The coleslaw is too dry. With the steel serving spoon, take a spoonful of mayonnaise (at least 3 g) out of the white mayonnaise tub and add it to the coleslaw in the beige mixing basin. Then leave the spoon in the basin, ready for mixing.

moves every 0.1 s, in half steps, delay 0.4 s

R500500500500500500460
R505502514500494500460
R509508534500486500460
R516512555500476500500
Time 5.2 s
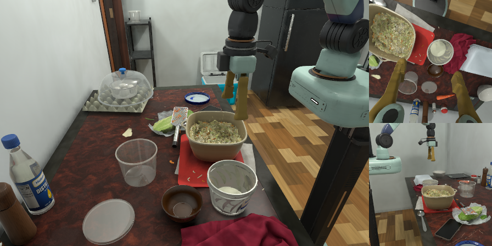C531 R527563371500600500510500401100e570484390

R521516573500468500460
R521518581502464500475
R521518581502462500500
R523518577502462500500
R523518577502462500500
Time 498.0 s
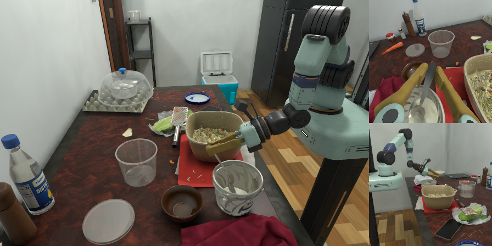C531 R513594370410544502519535592013e571518374

R496516492492490490500
R496514492491486484500
R498514490493484484500
R500514490493484484500
R502514490493484484500
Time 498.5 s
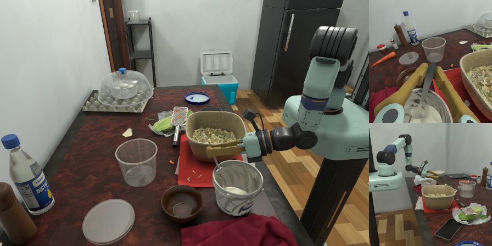C531 R513596370407533515528537589013e572526366

R504514492495482484500
R506512496499482484500
R508510498501484486500
R506502500504484490500
R492480500512490492500
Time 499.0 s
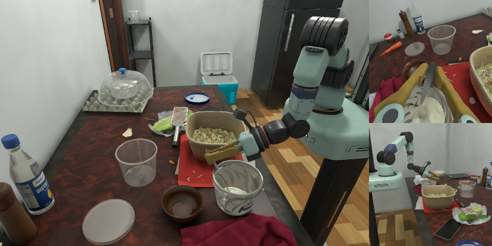C531 R512600368412547500521540589013e569521372

R478460499520498493500
R470466493526500495500
R468484489530500495500
R467494485534500493500
R471498485532500493500
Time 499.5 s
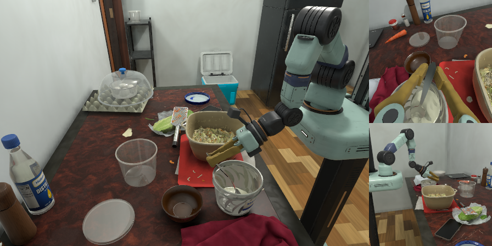C531 R513600367418557490513534593013e568516379

R484500491520500495500
hold
hold
hold
R500500500
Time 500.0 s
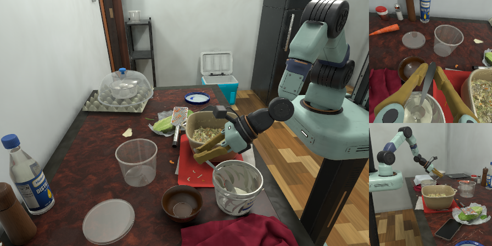C531 R504595364422563507514507599013e570515378

hold
hold
hold
hold
hold
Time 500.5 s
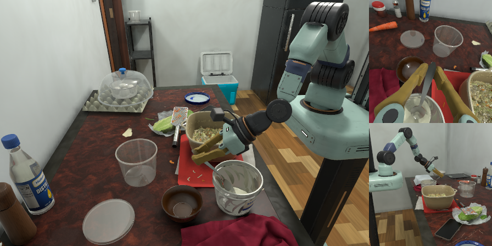C531 R504595364423563509514504599013e570516377

hold
hold
hold
hold
hold
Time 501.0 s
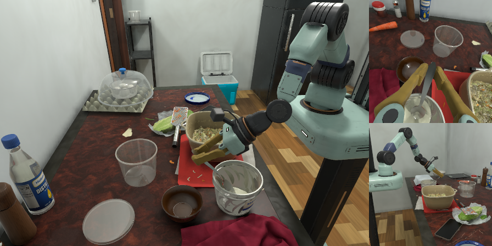C531 R504595364423563509514504599013e570516377

R502502490500488502500
R501504480500478506500
R503506476498472506500
R505508478498474506500
R509512486498484504500
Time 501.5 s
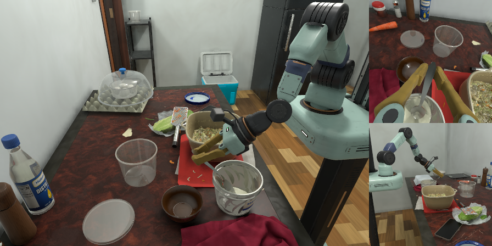C531 R504595364423563509514504599013e570516377

R508516496
R496516500500498492500
R482516503501500482500
R472516503501500474500
R468518503499500470500
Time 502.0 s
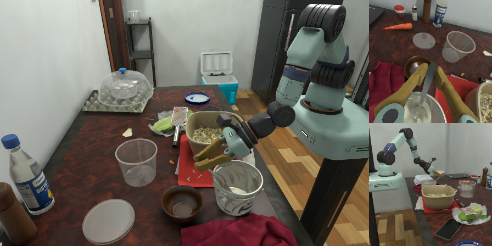C531 R505598359419559493495505600013e569517377

R474518501499500474500
R480516501501500478500
R486514499499500480500
R496514496499500482500
R508512498499500482500
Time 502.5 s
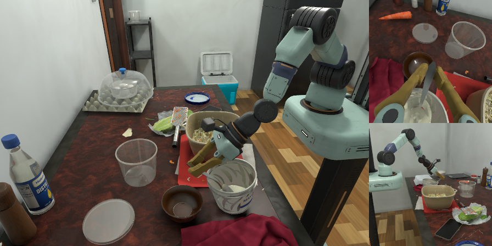C531 R500603359433574492495506600014e564519381

R516512501499498482500
R518512501499498484500
R518512499499500486500
R516512499501500486500
R504508504501500484500
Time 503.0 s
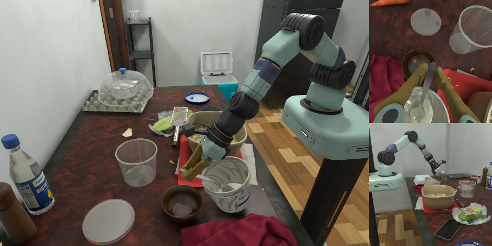C531 R498606359446584492497507600014e562521382

R494504502499500482500
R488502498499500480500
R488502498499500478500
R496498498499500482500
R502496498500498490500
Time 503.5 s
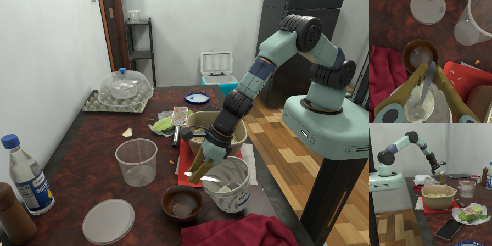C531 R501609359457590492498507600014e560523382

R508494500500498494500
R512494502500500496500
R514496501500502496500
R512498502500502496500
R506498510500510494500
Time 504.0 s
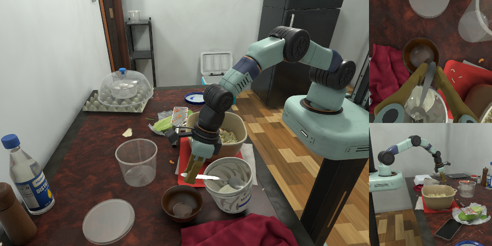C531 R499609359472596491498508600014e556528383

R501496520500518490500
R499494526500526490500
R503494530500530492500
R509494530500530492500
R513494528498528492500
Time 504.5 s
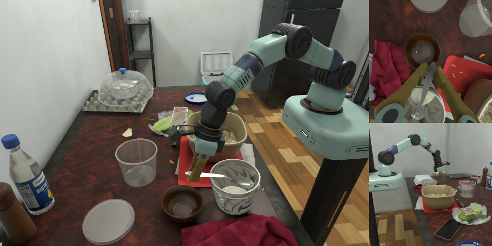C531 R502608359476597492502509600013e557527384

R509496518500518496500
hold
hold
hold
hold
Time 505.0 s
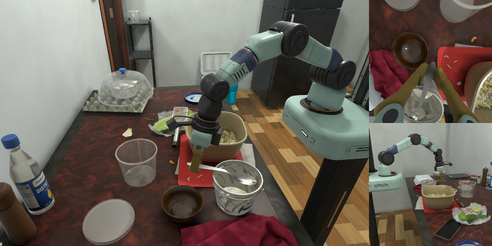C531 R504606367482598495528509596013e556525386

hold
hold
hold
hold
hold
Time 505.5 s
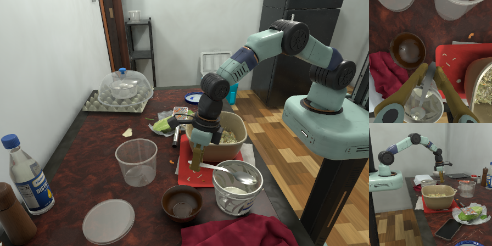C531 R504606367483598497531509595014e557525386

R491492514498508498500
R481484529496516496500
R476478543496524494500
R478476555496530496500
R488478560498534498500
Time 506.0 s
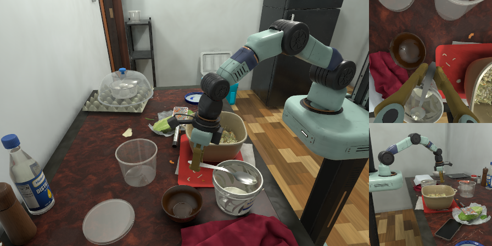C531 R504606367483598497530509595014e557525386

R500480560500536500500
R510482560502538500500
R516484563502538500500
R523486573502536500500
R527488583502536500500
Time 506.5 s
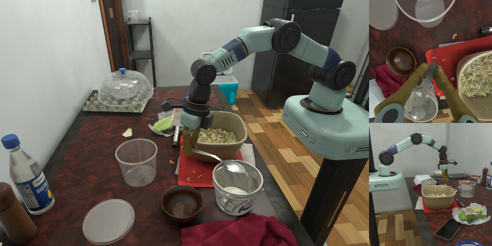C531 R499600381485599497554511583013e555523394

R527490587502532500500
R525492585502526500500
R523496583504522500500
R521498581504518498500
R521498579504516498500
